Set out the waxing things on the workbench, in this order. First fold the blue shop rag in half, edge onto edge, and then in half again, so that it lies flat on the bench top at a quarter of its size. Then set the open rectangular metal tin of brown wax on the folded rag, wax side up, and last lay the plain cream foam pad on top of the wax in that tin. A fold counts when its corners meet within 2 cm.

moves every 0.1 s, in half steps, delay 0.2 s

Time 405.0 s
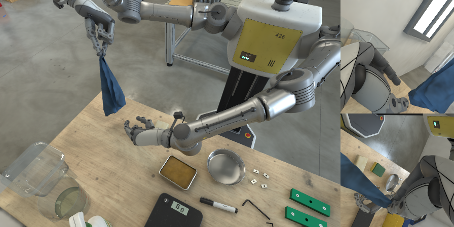C554 R448594380509562422584538539000t517543635i518554635m507548568r489547560e459600467 L468649351450534580586509550014t515471634i516428635m507453580r489457571e590600345

Rt505538481
R506498504500498500500t505538481 Lt500498500i500501500
R511498506502494499500t505538481e501494497 L506496508497504499500t500497500i501502500
R517498510502492499500t505538481e501490502 L508496514496508500500t501488498i502510498m500500498r500500498
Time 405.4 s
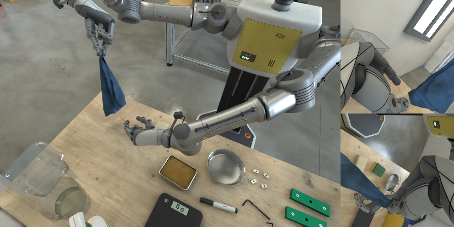C554 R448594380509562422584538540000t517543635i518554635m507548568r489547560e459600467 L468649351450534580586509550014t515470634i516428635m507453580r489457571e590600345

R524496516501488497500t505538481e502484510 L510494518495512498500t500499500i500501500m499500500r500500501
R528496519501486497500t505538481e504480514 L511494519495514498500t500496499i500503499r500499500
R528496520503484497500t505538481e504484509 L509490520493516499500t499505501i499496501m500500501r500500501
R530498520503484497500t505538481e501492502 L509492522493518499500
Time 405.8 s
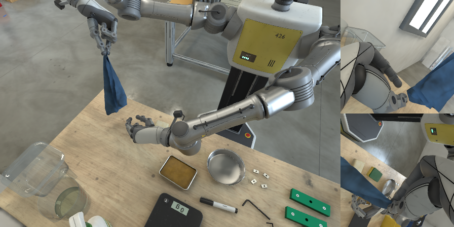C554 R452594382515563423581536546000t517543635i518554635m507548568r489547560e460598469 L469649354456537582589509544006t516465633i517433634m506453579r489457571e589599346

R530496520503484497500t505538481 L509492522493518499500
R530498520502484495500t505538481 L510494524492516497500
R530498520504484494500t505538481 L509492522494516496500
R529498518505484496500t505538481e501494497 L509492522495516498500
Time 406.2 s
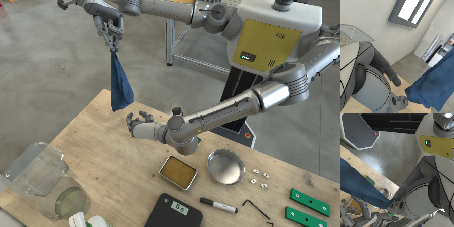C554 R458594387527563427576533556000t517543635i518554635m507548568r489547560e460595473 L471648359468542585595509531010t515468634i517431635m507453580r489457571e585597350

R527498517503486497500t505538481e502486504 L509494520495514498500
R522498515501488497500t505538481e502488504 L511494515495510498500
R515496511502492499500t505538481e502492499 L507494512496508500500e490516513
R511496506t505538481e500496496 L506496508498506501500
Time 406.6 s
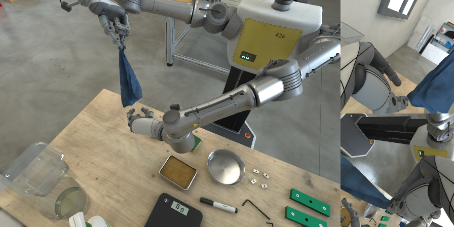C554 R463594391535564432571530564000t517543635i518554635m507548568r489547560e461592475 L472647363477546586597508521010t515468634i517431635m507453580r489457571e583597354

R507498501500498500500t505538481e499500494 L506498504
Rt505538481
Rt505538481
Rt505538481
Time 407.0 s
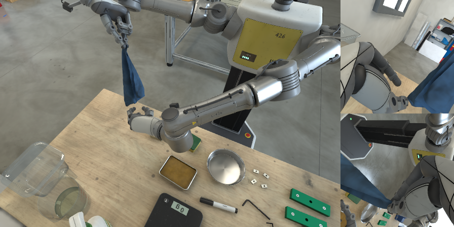C554 R464594391537564433569529566000t517543635i518554635m507548568r489547560e461591475 L472647364480547586598509518010t515468634i517431635m507453580r489457571e582598354

Rt505538481
Rt505538481
Rt505538481
Rt505538481
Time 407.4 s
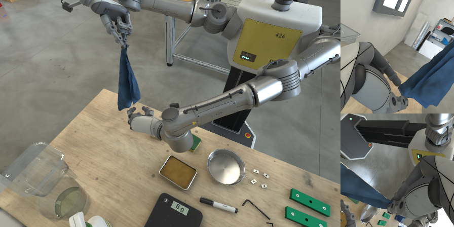C554 R464594391537564433569529566000t517543635i518554635m507548568r489547560e461591475 L472647364480547586598509518010t515468634i517431635m507453580r489457571e582598354

Rt505538481
Rt505538481
Rt505538481
Rt505538481
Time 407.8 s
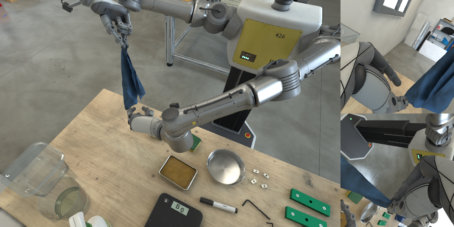C554 R464594391537564433569529566000t517543635i518554635m507548568r489547560e461591475 L472647364480547586598509519010t515468634i517431635m507453580r489457571e582598354

Rt505538481
Rt505538481
Rt505538481
Rt505538481
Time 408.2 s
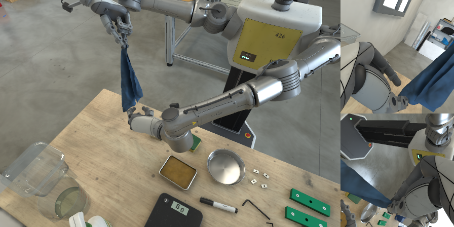C554 R464594391537564433569529566000t517543635i518554635m507548568r489547560e461591475 L472647364480547586598509519010t515468634i517431635m507453580r489457571e582598354

Rt505538481
Rt505538481
Rt505538481
Rt505538481
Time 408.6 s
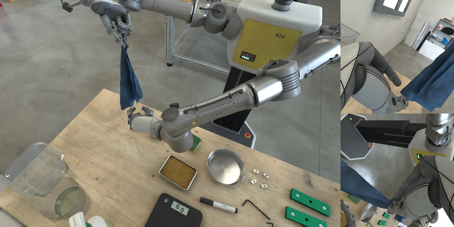C554 R464594391537564433569529566000t517543635i518554635m507548568r489547560e461591475 L472647364480547586598509518010t515468634i517431635m507453580r489457571e582598354

Rt505538481
Rt505538481
Rt505538481
Rt505538481
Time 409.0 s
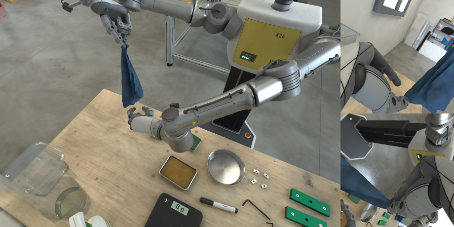C554 R464594391537564433569529566000t517543635i518554635m507548568r489547560e461591475 L472647364480547586598509519010t515468634i517431635m507453580r489457571e582598354

Rt505538481
Rt505538481
Rt505538481
Rt505538481
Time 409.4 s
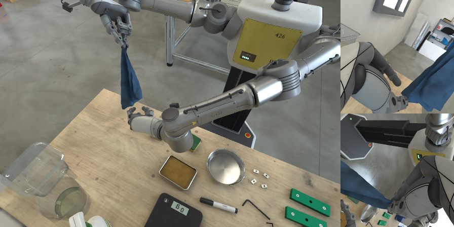C554 R464594391537564433569529566000t517543635i518554635m507548568r489547560e461591475 L472647364480547586598509519010t515468634i517431635m507453580r489457571e582598354

Rt505538481
Rt505538481
Rt505538481
Rt505538481
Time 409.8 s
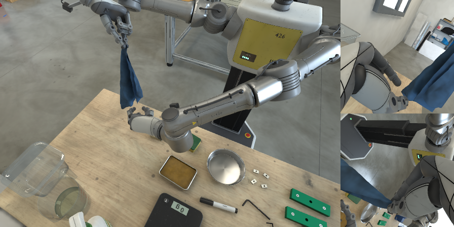C554 R464594391537564433569529566000t517543635i518554635m507548568r489547560e461591475 L472647364480547586598509519010t515468634i517431635m507453580r489457571e582598354

Rt505538481
Rt505538481
Rt505538481
Rt505538481
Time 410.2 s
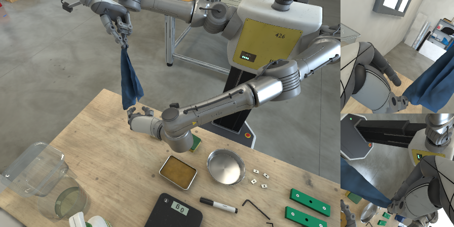C554 R464594391537564433569529566000t517543635i518554635m507548568r489547560e461591475 L472647364480547586598509519010t515468634i517431635m507453580r489457571e582598354

Rt505538481
Rt505538481
Rt505538481
Rt505538481
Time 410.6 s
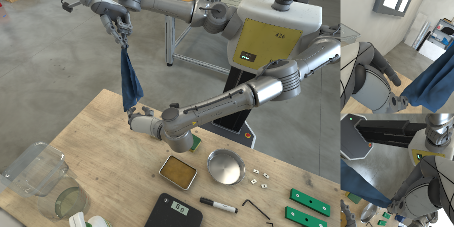C554 R464594391537564433569529566000t517543635i518554635m507548568r489547560e461591475 L472647364480547586598509519010t515468634i517431635m507453580r489457571e582598354

Rt505538481
Rt505538481
Rt505538481
Rt505538481
